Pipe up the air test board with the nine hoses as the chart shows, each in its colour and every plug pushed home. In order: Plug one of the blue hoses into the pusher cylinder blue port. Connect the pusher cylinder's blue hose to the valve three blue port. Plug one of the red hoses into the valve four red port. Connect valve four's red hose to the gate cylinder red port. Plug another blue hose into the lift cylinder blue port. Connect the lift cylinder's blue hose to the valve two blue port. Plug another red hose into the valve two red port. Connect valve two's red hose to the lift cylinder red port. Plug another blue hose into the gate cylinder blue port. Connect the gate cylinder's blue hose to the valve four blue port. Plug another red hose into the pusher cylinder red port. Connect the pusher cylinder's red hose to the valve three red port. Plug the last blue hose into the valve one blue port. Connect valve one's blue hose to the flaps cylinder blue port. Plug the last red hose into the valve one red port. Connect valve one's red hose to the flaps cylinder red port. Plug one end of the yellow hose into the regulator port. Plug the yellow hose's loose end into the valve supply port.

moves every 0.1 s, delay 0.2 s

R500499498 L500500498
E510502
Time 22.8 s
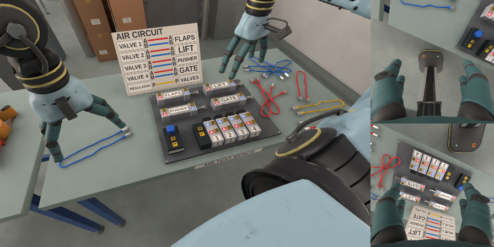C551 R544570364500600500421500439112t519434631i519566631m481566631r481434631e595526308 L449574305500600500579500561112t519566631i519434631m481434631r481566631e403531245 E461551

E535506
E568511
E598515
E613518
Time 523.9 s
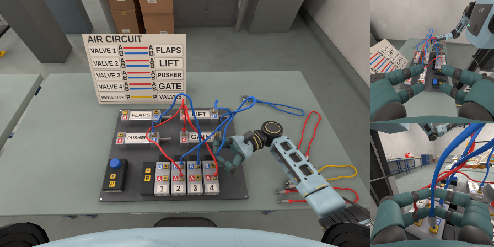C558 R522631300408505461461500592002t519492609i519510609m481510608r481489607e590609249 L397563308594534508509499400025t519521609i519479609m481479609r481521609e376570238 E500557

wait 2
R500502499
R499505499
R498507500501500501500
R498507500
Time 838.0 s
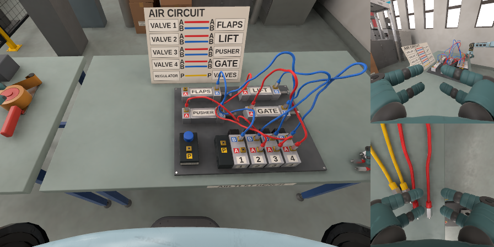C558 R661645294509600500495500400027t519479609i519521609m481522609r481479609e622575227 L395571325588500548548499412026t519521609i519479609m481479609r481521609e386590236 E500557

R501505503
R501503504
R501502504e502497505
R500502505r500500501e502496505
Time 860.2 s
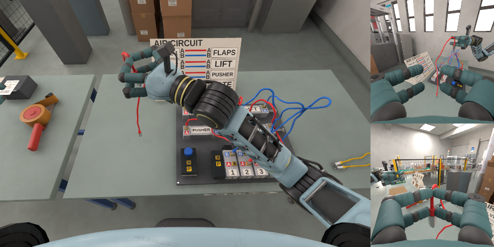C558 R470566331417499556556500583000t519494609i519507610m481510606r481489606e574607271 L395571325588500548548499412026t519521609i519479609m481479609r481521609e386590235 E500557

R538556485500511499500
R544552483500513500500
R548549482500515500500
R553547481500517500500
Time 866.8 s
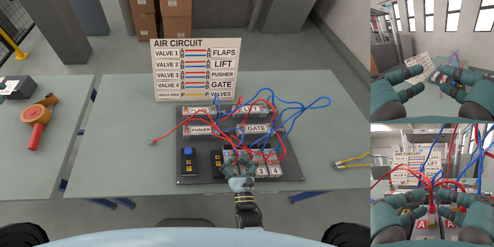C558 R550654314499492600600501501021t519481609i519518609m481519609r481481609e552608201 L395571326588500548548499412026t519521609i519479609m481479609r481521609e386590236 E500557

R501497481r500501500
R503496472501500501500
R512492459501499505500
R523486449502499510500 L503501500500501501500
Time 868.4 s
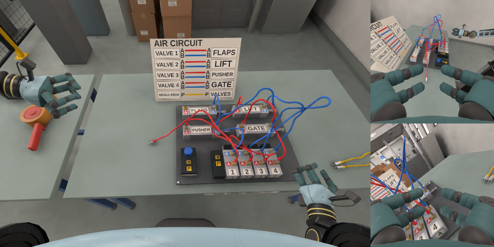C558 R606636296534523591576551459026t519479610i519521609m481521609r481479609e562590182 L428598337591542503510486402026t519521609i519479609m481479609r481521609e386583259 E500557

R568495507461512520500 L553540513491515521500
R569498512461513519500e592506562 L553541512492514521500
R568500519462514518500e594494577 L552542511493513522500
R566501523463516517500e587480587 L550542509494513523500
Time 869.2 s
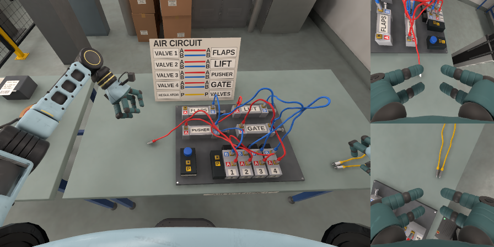C558 R650638303521594528535520408026t519479610i519521609m481521609r481479609e609591217 L461628344555575464488464407026t519521609i519479609m481479609r481521609e412585289 E500557

R539494504490517507500
R533493499494516505500
R522494497497511502500
hold
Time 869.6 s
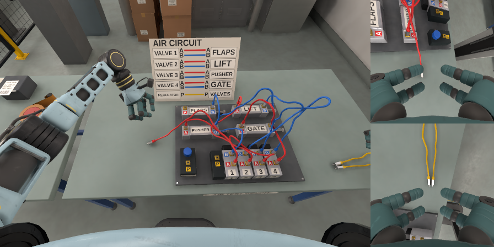C558 R665639308510599503514502401026t519479610i519521609m481521609r481479609e619581240 L467633344544581460487462409026t519521609i519479609m481479609r481521609e419584293 E500557

L500499499
hold
hold
hold
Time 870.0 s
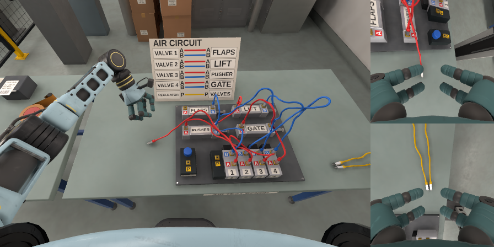C558 R671638307508600500504499400026t519479610i519521609m481521609r481479609e619578247 L467633344544581460488462408026t519521609i519479609m481479609r481521609e419584293 E500557

hold
hold
R497499499 L499500498
R496498498
hold
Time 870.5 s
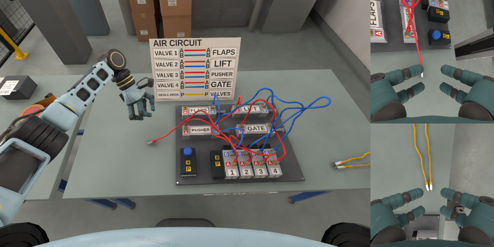C558 R671638308509600500504499400026t519479610i519521609m481521609r481479609e620579247 L468633344544581460488462408026t519521609i519479609m481479609r481521609e419584293 E500557

hold
hold
R499499499
hold
R499500499 L499500499
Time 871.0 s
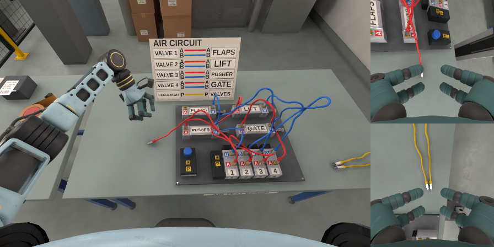C558 R671637307509600500504499400026t519479610i519521609m481521609r481479609e620579246 L468633344544581460488462408026t519521609i519479609m481479609r481521609e419584293 E500557

R499504498e500504501 L499504499e502503502
R498510498e500511501 L499511499e502510502
R498519498e500519501 L499520499e502518501
R499526499e499525502 L499527499e503524501
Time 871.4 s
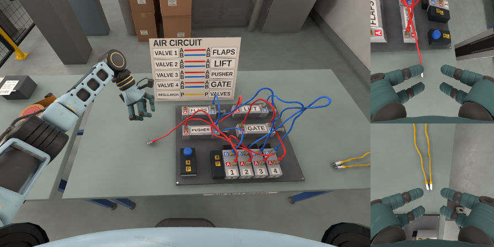C558 R671638307509600500504499400026t519479610i519521609m481521609r481479609e620578247 L468634344544581460488462408026t519521609i519479609m481479609r481521609e419584293 E500557

R499531499e499528503 L499532499e503527501
R499529499e499528502 L499530499e502527501
R499528499e499528502 L499528498e502527501
R499525499e499527501 L498526498e502526501
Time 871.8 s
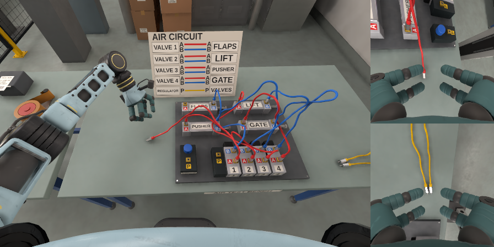C558 R671639307508600500504499400026t519479610i519521609m481521609r481479609e619578247 L468635344544581460487462408026t519521609i519479609m481479609r481521609e420583293 E500557

R499525499e500526501 L498525498e502525501
R498523499e500526501 L499524499e502525501
R499524499e500526501 L499524499e502525502
R499524499e500526501 L500525499e502525501
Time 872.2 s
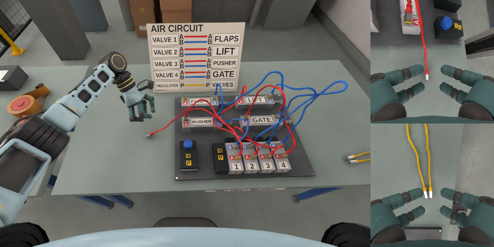C558 R671640308509600500504499400026t519479610i519521609m481521609r481479609e619578247 L467636344544581460487462408026t519521609i519479609m481479609r481521609e420583293 E500557

R499525499e500526501 L499525499e502525501
R499522499e500526500 L499523499e501525501
R499517498e501524500 L499518499e500523501
R499510498 L499511498
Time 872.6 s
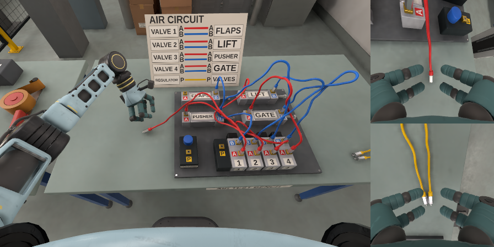C558 R671639308509600500504499400026t519479610i519521609m481521609r481479609e619578247 L467635344544581460487462408026t519521609i519479609m481479609r481521609e420583293 E500557

hold
hold
hold
hold
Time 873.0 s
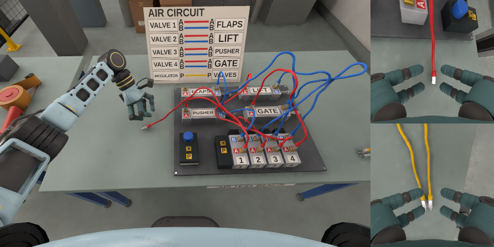C558 R671638307509600500504499400026t519479610i519521609m481521609r481479609e620579246 L467634344544581461488462408026t519521609i519479609m481479609r481521609e419584293 E500557

L503508493
L506515488500500499500
L508519486
L508517488
L507514491
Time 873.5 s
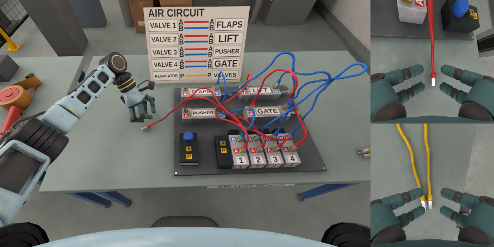C558 R671638307509600500504499400026t519479610i519521609m481521609r481479609e620579246 L468636343544581460487462408026t519521609i519479609m481479609r481521609e419586292 E500557

L506511493
L504508495
L502506496
hold
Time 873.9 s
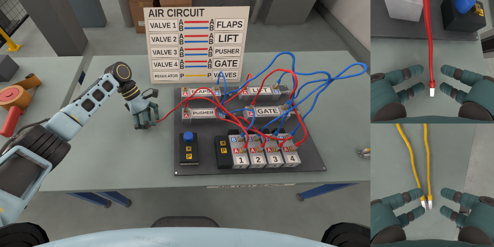C558 R671638307509600500504499400026t519479610i519521609m481521609r481479609e620579247 L471641339544580460487462408026t519521609i519479609m481479609r481521609e419589290 E500557

hold
hold
L500501499499498496500t500495500i500505500m500505500r500495500
L500501498499497492500
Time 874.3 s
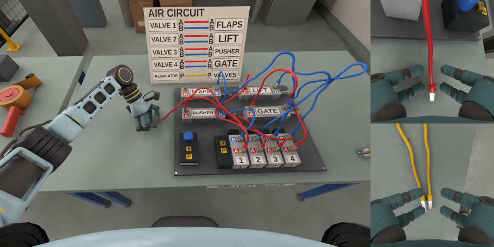C558 R671638307509600500504499400026t519479610i519521609m481521609r481479609e620579247 L472643339544580460487462408026t519521609i519479609m481479609r481521609e419589290 E500557

L500501498499497493500t500495500i500505500m500505500r500495500
R498498499 Lt500495500i500505500m500505500r500495500
Lt500495500i500505500m500505500r500495500
R499499499 L500500499t500495500i500505500m500505500r500495500
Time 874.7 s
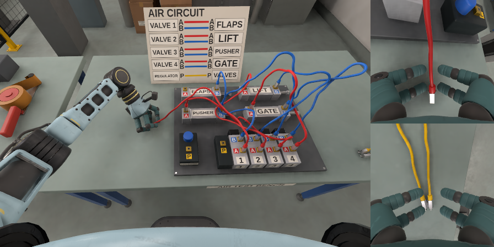C558 R671638308509600500504499400026t519479610i519521609m481521609r481479609e620579247 L472643339551577461487462409016t519515609i519484609m481484609r481516609e419590288 E500557

Lt500495500i500505500m500505500r500495500
Lt500495500i500505500m500505500r500495500
Lt500495500i500505500m500499500r500501500
Lt500495500i500505500
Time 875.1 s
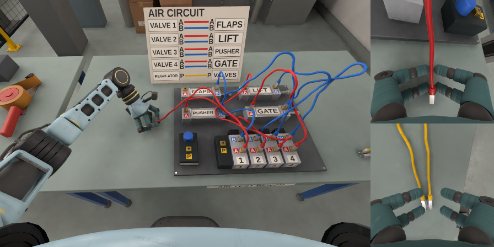C558 R671638308509600500504499400026t519479610i519521609m481521609r481479609e620579247 L472644339551577461487462409003t519509609i519489609m481489609r481511609e419591288 E500557

Lt500498498i500503497m500503498r500497498
Lt500495495i500509493m500510494r500490494
Lt500492492i500514488m500515490r500485490
Lt500491492i500515488m500513490r500487490
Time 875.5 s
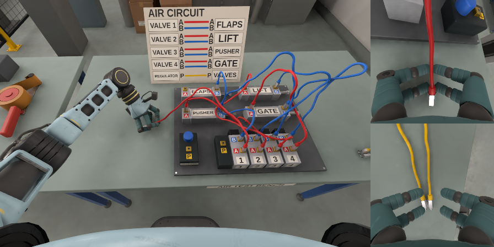C558 R671638308509600500504499400026t519479610i519521609m481521609r481479609e620579247 L472644339551577461487462409001t519507610i519490610m481490609r481510609e419591288 E500557

Lt500492493i500513490m500508494r500492494
Lt500494496i500509494m500504497r500496497
Lt500495498i500507496m500503499r500497499
hold
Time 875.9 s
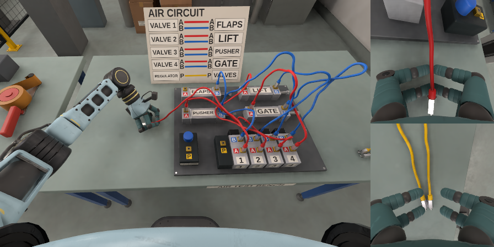C558 R671638308509600500504499400026t519479610i519521609m481521609r481479609e620579247 L472644339551577461487462409001t519508609i519491609m481495606r481505606e419591288 E500557

Lt500495497
Li500508495m500504497r500496497
hold
hold
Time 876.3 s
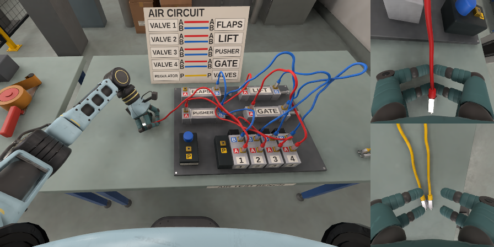C558 R671638308509600500504499400026t519479610i519521609m481521609r481479609e620579247 L472644339551577461487462409001t519507609i519490609m481494608r481506608e419591288 E500557

L498499499t500497497i500506496m500502498r500498498
L498498500t500503499i500499498m500495500r500505500
Lt500511500i500491500m500488501r500512501
Lt500513501i500489501m500486502r500514502
L499499499i500490501
hold
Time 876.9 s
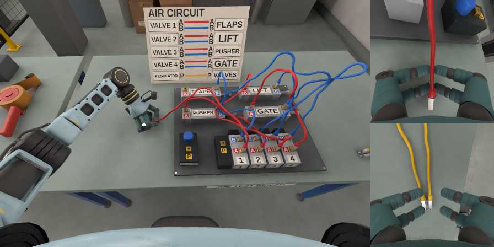C558 R671638308509600500504499400026t519479610i519521609m481521609r481479609e620579247 L472643339551577461487462409007t519511608i519488608m481490608r481511608e419590288 E500557

Lr500502500
Lm500499500
hold
hold
L502498499500499498500
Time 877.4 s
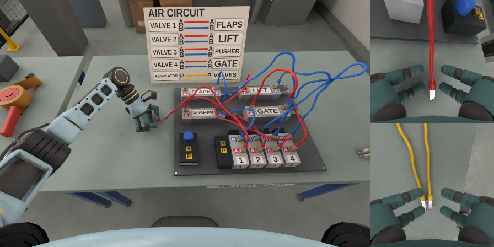C558 R671638308509600500504499400026t519479610i519521609m481521609r481479609e620579247 L472643339551577461487462409026t519521610i519479609m481479609r481521609e419590288 E500557

L504497499500499497500
L504497499500499497500
hold
hold
hold
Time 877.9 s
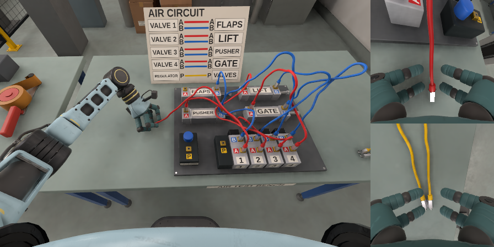C558 R671638308509600500504499400026t519479610i519521609m481521609r481479609e620579247 L473642339553575461487462408026t519521610i519479609m481479609r481521609e419591288 E500557

Lt500495500i500505500m500505500r500495500
hold
Lt500495500i500505500m500505500r500495500
Lt500495500i500505500m500505500r500495500
Lt500495500i500505500m500505500r500495500
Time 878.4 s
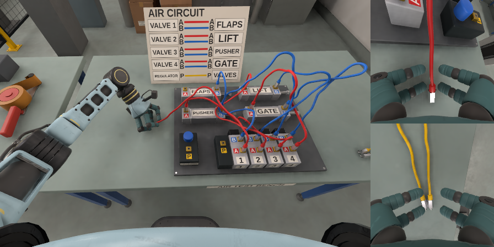C558 R671638308509600500504499400026t519479610i519521609m481521609r481479609e620579247 L474642339554575461487462408018t519517609i519482609m481483609r481517609e419591288 E500557

Lt500495500i500505500m500505500r500495500
Lt500495500i500505500m500505500r500495500
Lt500495500i500505500m500500499r500500499
Lt500495500i500505500
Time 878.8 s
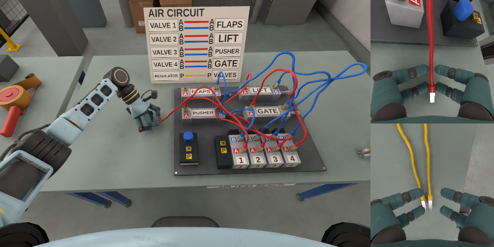C558 R671638308509600500504499400026t519479610i519521609m481521609r481479609e620579247 L474642339554575461487462408007t519511610i519488609m481488610r481512610e419591288 E500557

Lt500494499i500506499
Lt500497497i500504496m500505497r500495497
Lt500493494i500510492m500511494r500489494
Lt500490491i500515487m500515490r500485490
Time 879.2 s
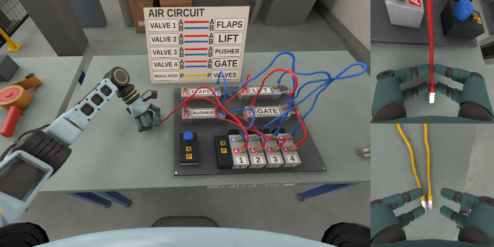C558 R671638308509600500504499400026t519479610i519521609m481521609r481479609e620579247 L474642339554575461487462408003t519508612i519489611m481487609r481513609e419591288 E500557

Lt500490491i500516487m500515489r500485489
hold
hold
hold
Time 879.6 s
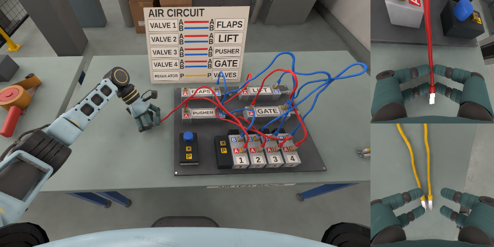C558 R671638308509600500504499400026t519479610i519521609m481521609r481479609e620579247 L474642339554575461487462408001t519508610i519490609m481490609r481511609e419591288 E500557

L499495500
L498490500
L497484501500499498500
L496478502501499497500
L495469503502497493500
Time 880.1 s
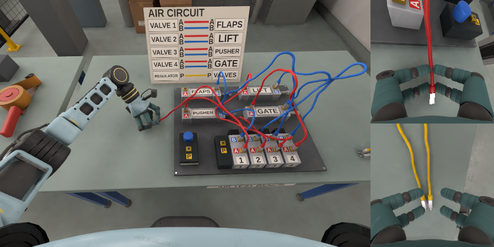C558 R671638308509600500504499400026t519479610i519521609m481521609r481479609e620579247 L473640339554575461487462408001t519507610i519490609m481490609r481511609e419591288 E500557

L495461504504495489500
L495454505505494486500
L495451506506493485500
L496449507506493485500
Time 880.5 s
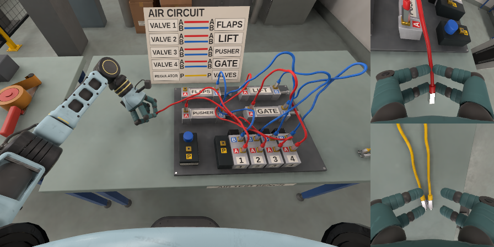C558 R671638308509600500504499400026t519479610i519521609m481521609r481479609e619579247 L472630341562571466488466407001t519507609i519490609m481490609r481511609e415590287 E500557

L497450508506492484500e485497493
L497450510507492484500
L498451512507491484500
L499452516508490484500
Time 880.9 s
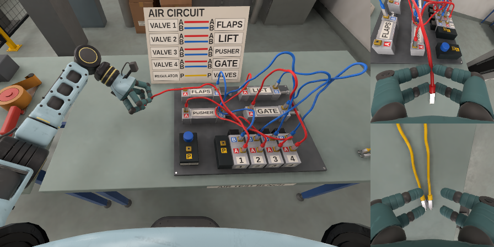C558 R671638308509600500504499400026t519479610i519521609m481521609r481479609e620579247 L472612344576561477491475404001t519507609i519490609m481490609r481511609e409589284 E500557

L501454519509489483500
L504458524510488483500
L507464528510487482500
L511474531510486482500
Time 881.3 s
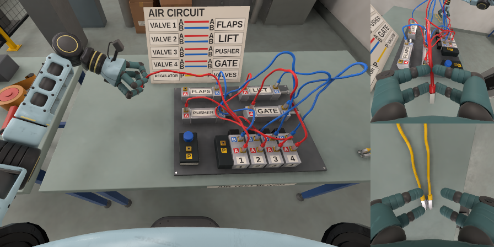C558 R671638308509600500504499400026t519479610i519521609m481521609r481479609e620579247 L472596350588548492499485401001t519507609i519490609m481490609r481511609e406589283 E500557

L516486532510485483500
L521501531509484484500
L524515528508484485500
L525528523506484487500
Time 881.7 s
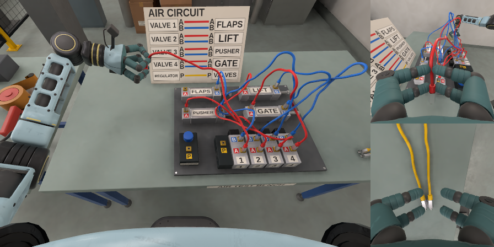C558 R671638308509600500504499400026t519479610i519521609m481521609r481479609e620579247 L477587362595529511513495401001t519507609i519490609m481490609r481511609e410591283 E500557

L525536519505484489500
L524541515505483491500
L523544512504483493500
L522544511503483494500
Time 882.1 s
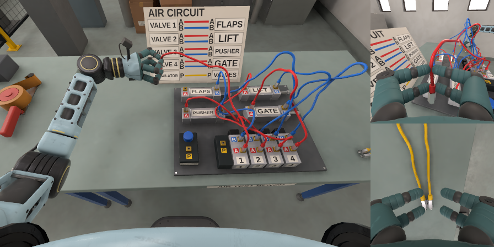C558 R671638308509600500504499400026t519479610i519521609m481521609r481479609e620579247 L486596370595513529530499405001t519507609i519490609m481490609r481511609e418599280 E500557

L522542511502485496500
L527534515501489498500
L533523518
L535512520
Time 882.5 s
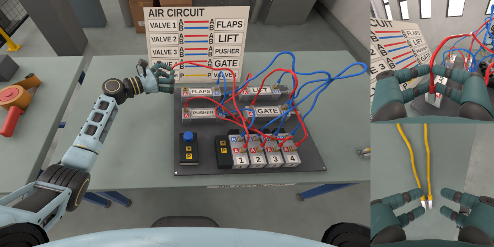C558 R671638308509600500504499400026t519479610i519521609m481521609r481479609e620579247 L494610375588505546546499411001t519507609i519490609m481490609r481511609e428606275 E500557

L532505517
L522501511
L511500504
hold
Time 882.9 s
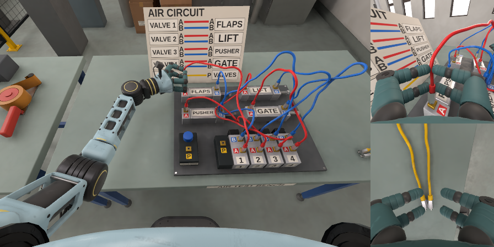C558 R671638308509600500504499400026t519479610i519521609m481521609r481479609e619579246 L505614382587505549549499413001t519507609i519490609m481490609r481511609e438604280 E500557

hold
hold
hold
L498501498502500496500
L495503497503500493500
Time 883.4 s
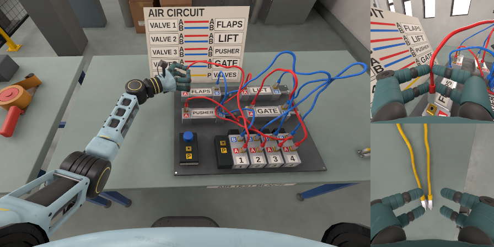C558 R671638308509600500504499400026t519479610i519521609m481521609r481479609e620579247 L507614383587505549550499413001t519507609i519490609m481490609r481511609e441603281 E500557

L494505495504500490500
L493506495504500490500
L495505496503500492500
L497504498502500496500
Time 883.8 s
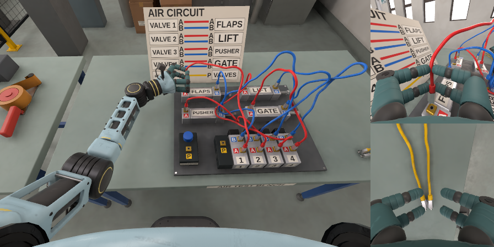C558 R671638308509600500504499400026t519479610i519521609m481521609r481479609e619579247 L506615382587499549549499413001t519507609i519490609m481490609r481511609e442603281 E500557

L499504499
L499504499
L499503499
hold
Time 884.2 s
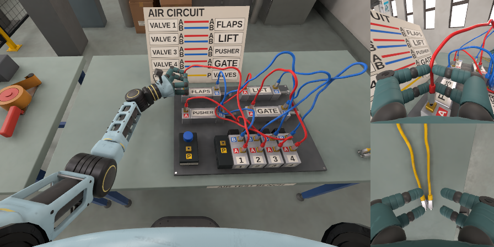C558 R671638308509600500504499400026t519479610i519521609m481521609r481479609e619579247 L505617381587491549549498413001t519507609i519490609m481490609r481511609e444603281 E500557

hold
hold
L499501499
L499503499500499500500
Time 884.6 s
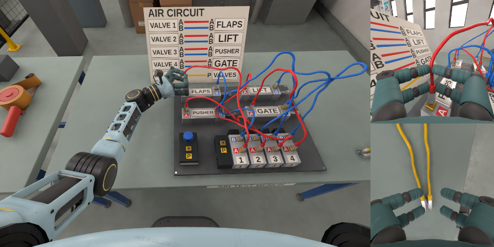C558 R671638308509600500504499400026t519479610i519521609m481521609r481479609e619579247 L505618382587491549549498413001t519507609i519490609m481490609r481511609e445602282 E500557

L499504499
L498506499
L498507499
L498509499
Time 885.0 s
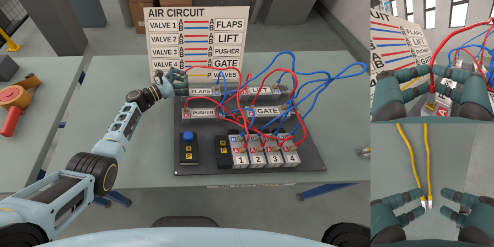C558 R671638308509600500504499400026t519479610i519521609m481521609r481479609e619579247 L505618382586491550550498413001t519507609i519490609m481490609r481511609e445602282 E500557

L499510499
L498511499
L498511499
hold
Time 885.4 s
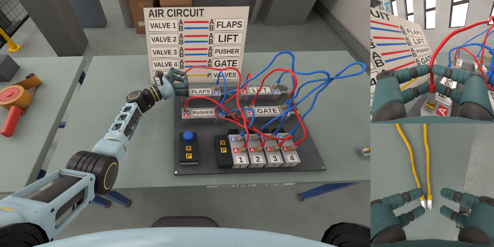C558 R671638308509600500504499400026t519479610i519521609m481521609r481479609e619579248 L505619382586491550550498413001t519507609i519490609m481490609r481511609e445602283 E500557

L499507498
hold
hold
L499505499t500493494i500513490m500512491r500488491
